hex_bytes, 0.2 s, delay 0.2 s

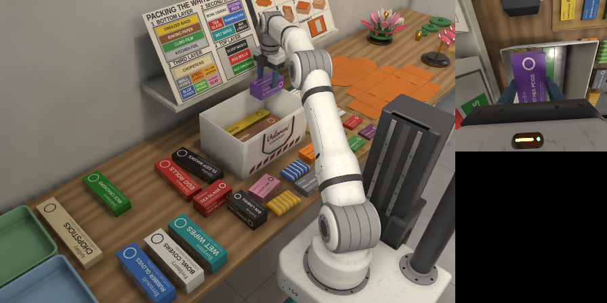R 145 762 1280, 0 100 0, 68 0 -73, 58. Base. Camera 986, 0 65 76, 100 0 0

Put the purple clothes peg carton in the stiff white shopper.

7F98089F8800800800879800800800
